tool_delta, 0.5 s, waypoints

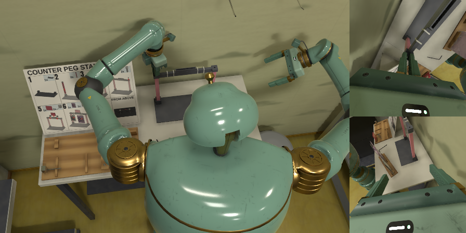R 374 1002 799, -82 57 0, 1 0 100, 110. L -78 1002 802, 0 100 0, 49 0 -87, 7. Base. Camera 1232, 0 86 51, 100 0 0

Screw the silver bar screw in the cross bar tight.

R500500500 L500500501500500545493 B500500500
